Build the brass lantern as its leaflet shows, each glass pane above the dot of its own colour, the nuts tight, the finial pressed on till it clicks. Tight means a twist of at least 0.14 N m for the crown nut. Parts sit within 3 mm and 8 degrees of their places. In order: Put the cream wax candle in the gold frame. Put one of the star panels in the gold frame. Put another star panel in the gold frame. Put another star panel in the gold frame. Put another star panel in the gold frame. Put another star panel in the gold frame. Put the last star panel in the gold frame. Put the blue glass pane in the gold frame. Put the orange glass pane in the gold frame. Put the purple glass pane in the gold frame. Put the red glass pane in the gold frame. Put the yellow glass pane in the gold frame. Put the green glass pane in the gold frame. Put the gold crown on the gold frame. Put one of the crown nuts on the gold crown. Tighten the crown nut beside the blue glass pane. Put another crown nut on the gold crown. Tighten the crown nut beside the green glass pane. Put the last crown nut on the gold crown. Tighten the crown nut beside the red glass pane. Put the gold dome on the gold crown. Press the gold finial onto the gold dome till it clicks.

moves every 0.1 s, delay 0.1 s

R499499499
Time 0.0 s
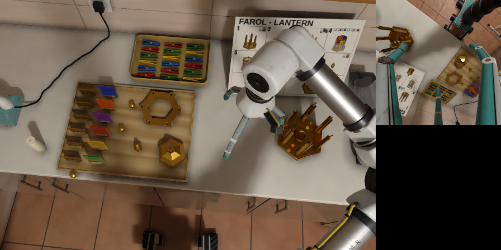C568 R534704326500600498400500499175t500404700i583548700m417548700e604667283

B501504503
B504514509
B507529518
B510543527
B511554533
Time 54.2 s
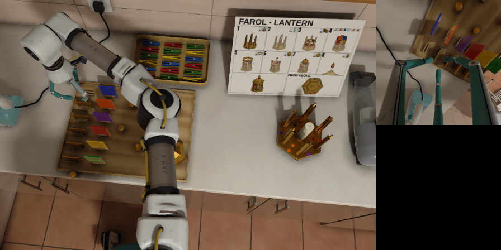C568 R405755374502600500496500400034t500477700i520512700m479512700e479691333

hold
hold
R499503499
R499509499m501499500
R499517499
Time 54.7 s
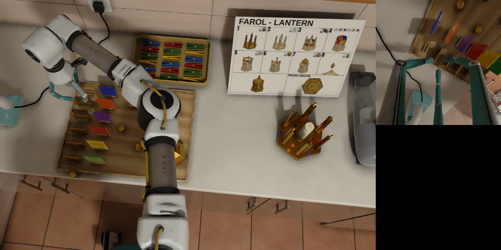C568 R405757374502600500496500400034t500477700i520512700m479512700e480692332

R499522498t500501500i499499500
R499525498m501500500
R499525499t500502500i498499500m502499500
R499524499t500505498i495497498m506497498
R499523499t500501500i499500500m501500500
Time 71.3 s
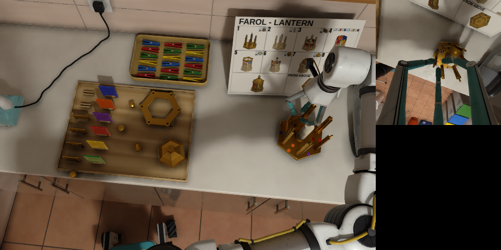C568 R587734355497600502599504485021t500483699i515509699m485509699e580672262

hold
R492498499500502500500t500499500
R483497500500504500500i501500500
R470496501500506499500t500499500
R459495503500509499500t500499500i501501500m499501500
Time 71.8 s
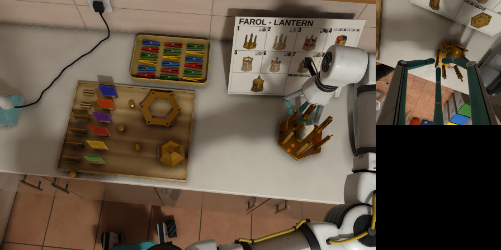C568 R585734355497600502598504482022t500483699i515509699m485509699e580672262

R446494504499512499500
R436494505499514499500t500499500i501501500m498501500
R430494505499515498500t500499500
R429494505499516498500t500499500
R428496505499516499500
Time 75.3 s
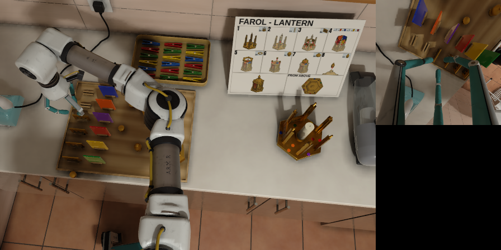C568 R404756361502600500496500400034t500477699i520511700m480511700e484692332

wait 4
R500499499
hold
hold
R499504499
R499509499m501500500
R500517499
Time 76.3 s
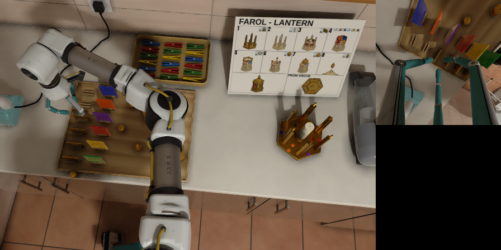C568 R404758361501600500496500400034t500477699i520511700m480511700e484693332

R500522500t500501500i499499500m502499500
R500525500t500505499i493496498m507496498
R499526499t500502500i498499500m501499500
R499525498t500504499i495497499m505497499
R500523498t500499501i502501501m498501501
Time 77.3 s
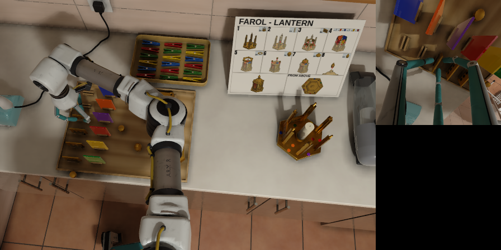C568 R404774362501600500496500400028t500479700i517510699m483510700e484700330

Rt500504500i498499500m503499500
Rt500506500i496498500m505498500
Rt500506500m505497500
Rt500506500i496498500m504497500
Rt500506500i496498500m504497500
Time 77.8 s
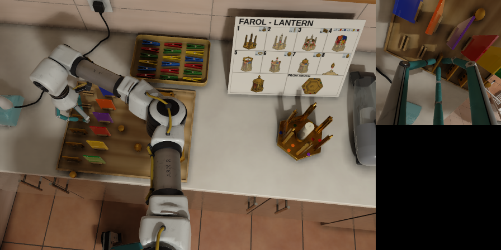C568 R404774362501600500496500400016t500486700i513508699m488507700e484700330

Rt500506500i496498500m504497500
Rt500506500i496498500m505498500
Rt500501499i496497500m501500500
Ri496497500
Rt500500499i496497500
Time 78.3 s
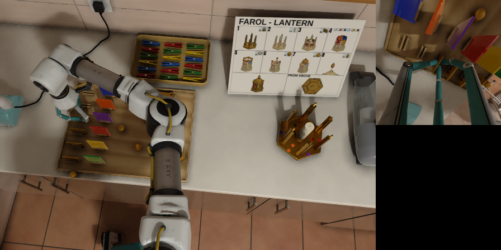C568 R404774362501600500496500400007t500490700i508505700m492506700e484700330

Ri499499500
Rt500506498i494496497m507495497
Rt500512496i488492494m513492494
Rt500515494i484489492m517490492
Ri486490493m514491494
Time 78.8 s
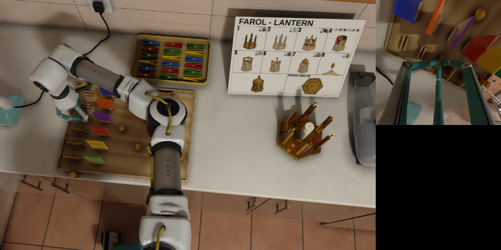C568 R404774362501600500496500400001t500491699i505504699m495504698e484700330

Ri486489493
Rm512490494
R499496499
R499490499
R499484499
R499479499
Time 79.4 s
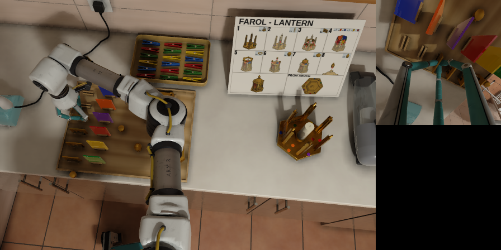C568 R404772362501600500496500400000t500492699i504504699m495504698e484699331

R499473499i487488493
R499466499
R500455499i485490492m514490493
R500444499
R509443497500497499500
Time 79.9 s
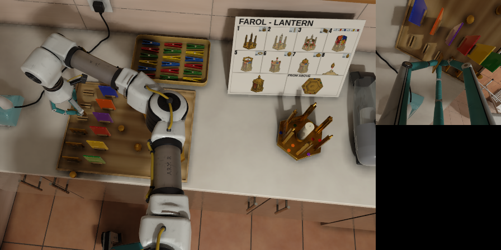C568 R404757362501600500496500400000t500492699i504504698m496504698e485692332

R524452494500491499500
R542467491500484499500
R555479489499479500500
R561486488499477500500
R563490488499476500500
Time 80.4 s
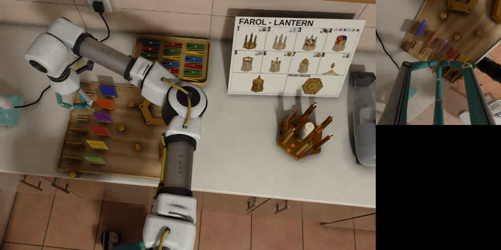C568 R422743360501600501517500401000t500492699i504504698m496504698e501686332

R562491488500475500500
R562491488500475499500
R563491488499475499500
R563492488499476499500
R563492489499476499500
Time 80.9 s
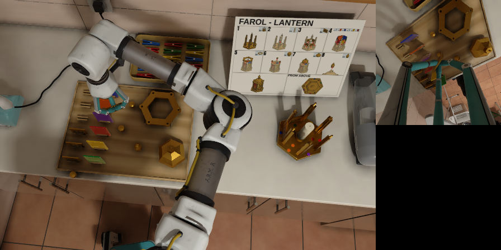C568 R449740358501600501551500414000t500492699i504504698m496504698e526684325

R563492488500475500500
R562491488500475500500
R563491489500475500500
R563491489499476499500
R563491489499476499500i486490493
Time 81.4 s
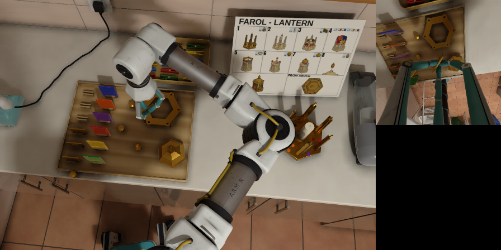C568 R476737356500600502578501437000t500492699i504504698m496504698e548682312

R563492488499475499500
R563492488500475499500
R562492488500475499500
R562491489500476499500
R562491489499475500500
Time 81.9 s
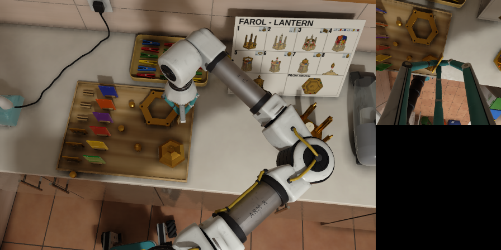C568 R502734354501600502595500468000t500492699i504504698m496504698e565679294

R563491488499475500500
R564491488500475500500
R563491488500475499500
R563491488500475499500
R562491488500475499500
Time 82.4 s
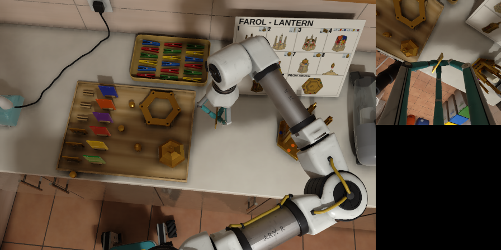C568 R528731351500600501600500504000t500492699i504504698m496504698e576675275

R563492488500476500500
R563492489500476500500
R563494489500475499500
R563497489500475499500
R563499489501475498500
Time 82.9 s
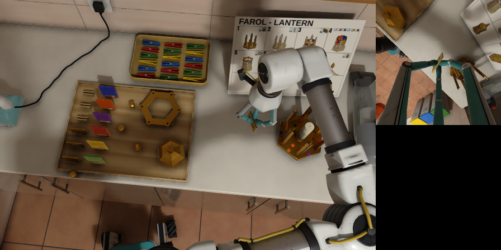C568 R554729348500600501592500539000t500492699i504504698m496504698e581671260

R563499488501475499500e505497473
R562499488501475498500
R560499488500476499500
R556500490500478498500
R549502491500480499500
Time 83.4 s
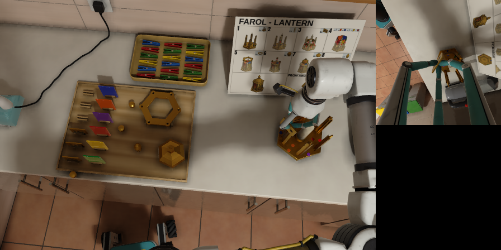C568 R576729345500600502575499566000t500492699i504504698m496504698e582670252

R536509493500485499500
R521517495500491499500i487489493
R509522497i486490493
R502521498
R499516498
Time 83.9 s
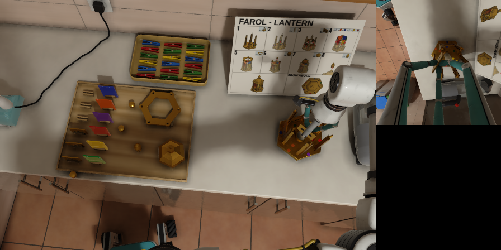C568 R588736343501600502563498577000t500492699i504504698m496504698e582669249

hold
hold
hold
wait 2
R499498499500499500500
R498498499
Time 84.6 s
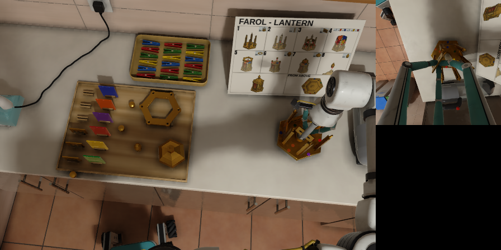C568 R588738343501600502563498577000t500492699i504504698m496504698e582669248

hold
hold
R498499499500500501500
hold
R498500499
R497501499500500501500
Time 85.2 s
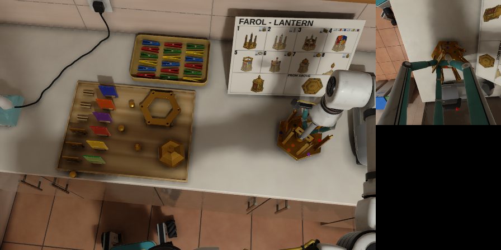C568 R588739343500600502563499578000t500492699i504504698m496504698e582669249

R497501499
R498501499
R499502499
R499502498
R499503498
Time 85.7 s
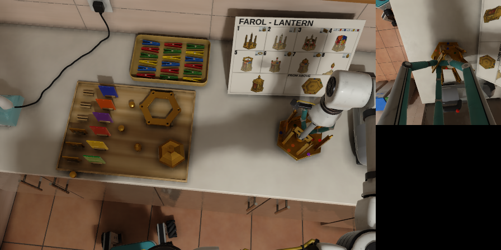C568 R587740343499600502563499578000t500492699i504504698m496504698e582669249

R499503498
R499504499
R499504499
R498505499
R498506499
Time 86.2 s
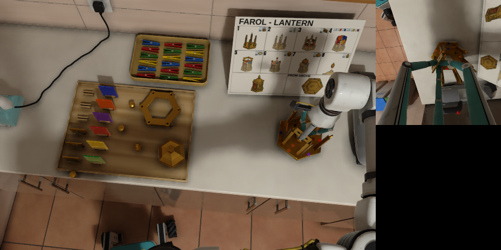C568 R588742343499600501563499578000t500492699i504504698m496504698e582669249

R497508500
R497509501
R496508502
R496508502
hold
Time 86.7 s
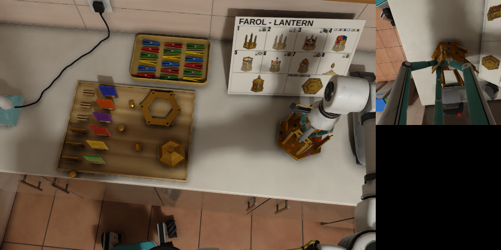C568 R588744342499600502563499578000t500493698i503504698m495504698e582669249

hold
hold
R498502500
R499500500499501499500
R499498500
R499497500499501498500
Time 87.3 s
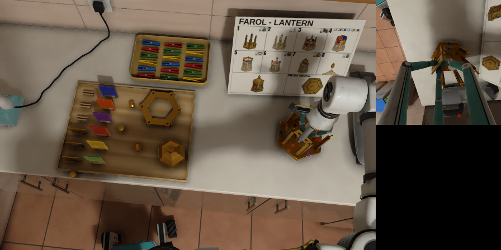C568 R588745343500600501563499577000t500493698i503504698m495504698e582669249

R498495500498500497500
R497494501497500496500
R496494501495500495500
R496495501494500494500
R496496501494500493500
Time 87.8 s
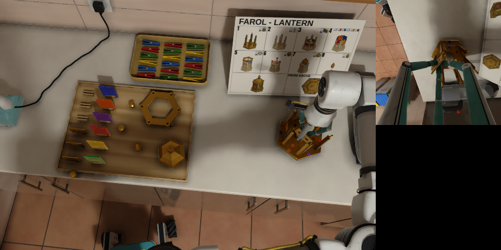C568 R588744343505600497564499577000t500492698i503504698m495504698e582670251

R496496501494500493500
R497496501495500494500
R497497500495500495500
R498497500
R498498499498500498500
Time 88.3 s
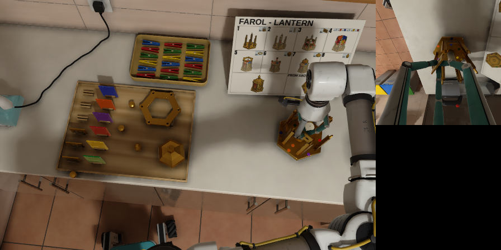C568 R587743343514598489563500577000t500492698i503504698m495504698e581672258

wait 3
R498498499
hold
R499498498
R500499498499499501500
R500500498
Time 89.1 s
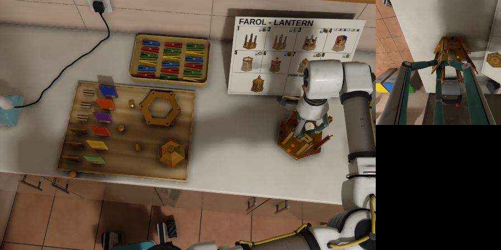C568 R587743344515598488563500577000t500492698i503504698m495504698e581672259

R499501498
hold
R499500498
R500500498
R501500498
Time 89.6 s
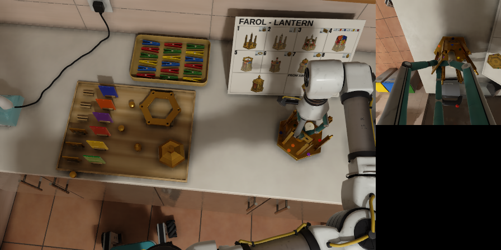C568 R587744343514598487563501578000t500493698i503504698m495504698e581672259

R501501498
hold
R500502497499500499500
R500503497
R500505498498500498500
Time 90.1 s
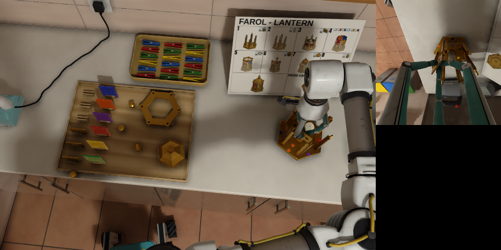C568 R587744344514598487563501578000t500493698i503504698m495504698e581673259

R500506498498500498500
R498506499498500497500
R497506499497500497500
R498506499497500497500
R499506499
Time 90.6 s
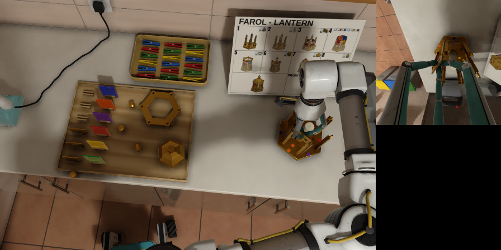C568 R587747343517597485563502578000t500493698i503504698m495504698e580673261

R499505499499500498500
R499503499
hold
hold
hold
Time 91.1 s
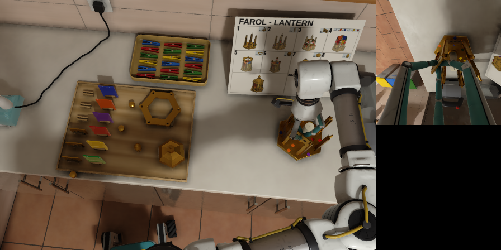C568 R587749344519597482563502578000t500492698i503504698m495504698e580674263

R499500499
R499502499501501500500
R500504498502501501500
R500504498503501502500
R500504497504500504500
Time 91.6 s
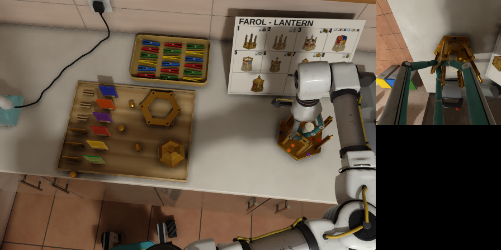C568 R587751344518597484563501577000t500492698i503504698m495504698e580674262

R500503497504500505500
R501503497505500506500
R501502497505500507500
R501502497505500508500
R501501497505500508500
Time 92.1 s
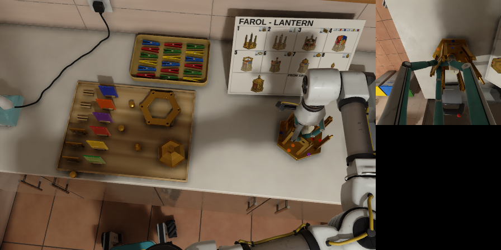C568 R587752343509599490563502577000t500492698i503504698m495504698e581672258

R501501497505500507500
R501501498505500507500
R501501498504500506500
R501501498504500505500
R500502498503500504500
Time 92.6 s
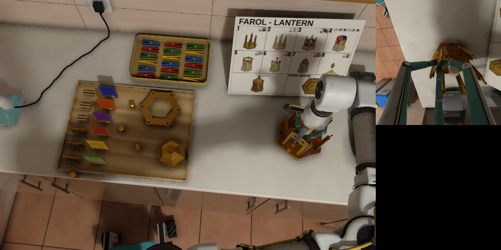C568 R587753343500600496563504578000t500492698i503504698m495504698e582671254

R500501498502500503500
R500501498
R500500498501500501500
hold
R499499498
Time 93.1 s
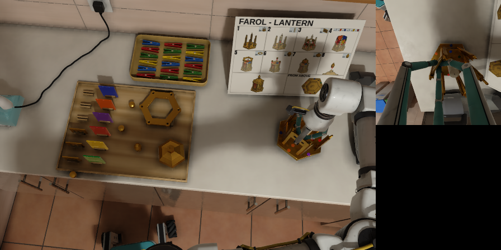C568 R588754343497600498563504578000t500492698i504504698m496504698e582670253

hold
hold
R499503499
R499508498
R499513498
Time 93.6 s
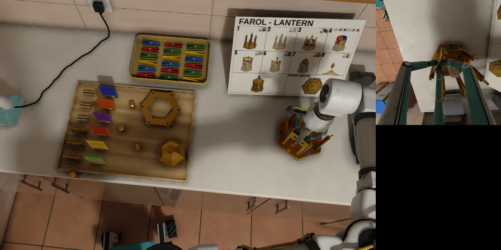C568 R588755343497600498563504578000t500492698i504504698m496504698e582670253

R499514498
R499515498
R499515498
R499515498
R499515499
